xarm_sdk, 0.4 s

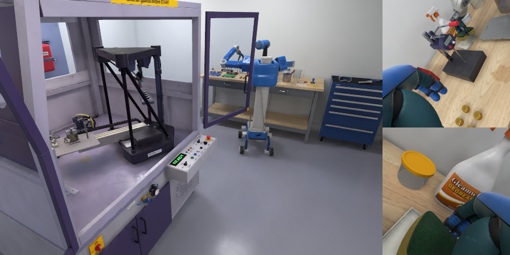R 693 -248 252, 6 9 -99, 83 -55 -1, 39, tips 16 17 125, 21 71 126, 4 71 126. L 449 279 484, 0 0 -100, -70 72 0, 96, tips 15 9 124, 21 -103 125, 4 -102 125. Base. Camera -3221 529 1075, 90 12 -43, 13 -99 -1
right.set_servo_cartesian([692.5, -247.7, 252.3, -179.7, -6.3, 56.5])
right.set_gripper_position(344)
right.move_thumb(15.7, 17.4, 125.1)
right.move_index(21.2, 71.4, 125.5)
right.move_middle(3.8, 71.1, 126.3)
left.set_servo_cartesian([449.0, 278.7, 484.1, -179.9, 0.0, -135.8])
left.set_gripper_position(850)
left.move_thumb(15.1, 8.8, 124.1)
left.move_index(21.5, -102.6, 124.9)
left.move_middle(3.7, -102.2, 125.0)
base.move(0.0, 0.0, 0.0)

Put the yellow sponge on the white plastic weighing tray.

right.set_servo_cartesian([716.4, -252.0, 251.0, -180.1, -6.7, 52.5])
right.set_gripper_position(200)
right.move_thumb(15.7, 28.4, 124.1)
right.move_index(21.2, 67.0, 125.1)
right.move_middle(3.9, 66.4, 124.6)
left.set_servo_cartesian([448.4, 278.9, 484.3, -179.8, 0.0, -135.9])
left.move_thumb(15.1, 8.2, 124.7)
left.move_index(21.4, -102.6, 124.9)
left.move_middle(3.8, -102.4, 125.0)
